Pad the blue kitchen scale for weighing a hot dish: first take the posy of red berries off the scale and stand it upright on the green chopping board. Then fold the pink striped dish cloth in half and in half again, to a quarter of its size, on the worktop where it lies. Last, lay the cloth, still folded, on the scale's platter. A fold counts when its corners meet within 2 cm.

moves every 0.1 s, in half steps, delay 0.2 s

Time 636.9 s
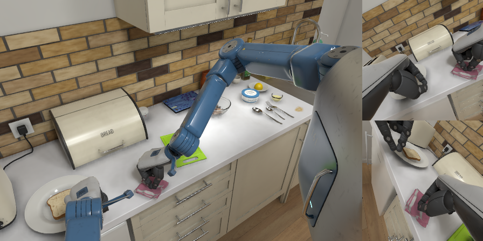C535 R469708432498600501404497529000t520560677i524573679m509564589r486561580l469559572e557603510 L430689394506595530556521420000t520442675i525425678m509438596r486441586l470443578e479619248

R517502483500486500500
hold
hold
hold
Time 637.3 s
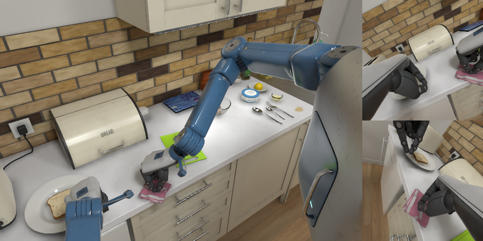C535 R472708428497600501401497516000t520560677i524573679m509564589r486561579l469559572e559602511 L430689394506595530556521420000t520442675i525425678m509438596r486441586l470443578e479619248

hold
hold
R504482498e494486501
R502462497e497476505
R501448498e499476504
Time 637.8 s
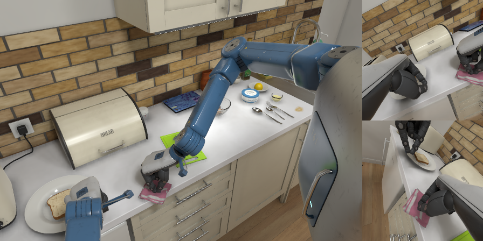C535 R472708428498600501401498516000t520560677i524573679m509564589r486561579l469559572e559602512 L430689394506595530556521420000t520442675i525425678m509438596r486441586l470443578e479619248

R502450497e501478506
R502468497
hold
R501498498t502505498i500495498m500499505r500498504l501499503
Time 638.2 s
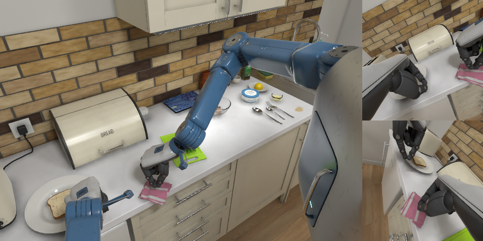C535 R473699428498600500401498516000t520560677i525573678m509564589r486561579l469559572e560597513 L430689394506595530556521420000t520442675i525425678m509438596r486441586l470443578e479619248

Rm500498508r500497507l501498506
Rt502511496i501489496m500499508r500498507l501498506
Rt503521492i504479492m500501497r500501497l500501498
R505498496500502503500t502517493i503483493m500501495r500500497l500502497
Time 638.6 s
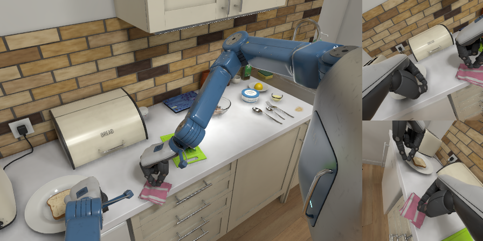C535 R472699428498600501401498516000t520558677i524575679m509562595r486559585l469557577e560596513 L430689394506595530556521420000t520442675i525425678m509438596r486441586l470443578e479619248

R509498491502508511500t501501497i500499498m500499501r500499500l501500500
R514498483505514518500t500481500i496518500m500500509r500500506l501497505
R519496477507520525500t500474501i497525502m500500509r500499505l501496506
R521496473508522530500t500479501i497521501m499500508l500499507
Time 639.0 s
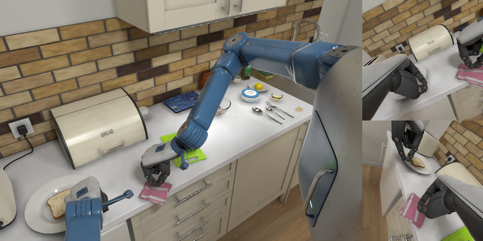C535 R473699427493600501402493519000t521557675i525575678m509562595r486558585l470558576e560598513 L430689394506595530556521420000t520442675i525425678m509438596r486441586l470443578e479619248

R523496470509524533500t500491500r500500503l500501504e470560469
R521498471510524534500t500499500r500500503l501500502
R519498469511524532500r500500503l501500501
R521500471510526531500t500501500r500500503
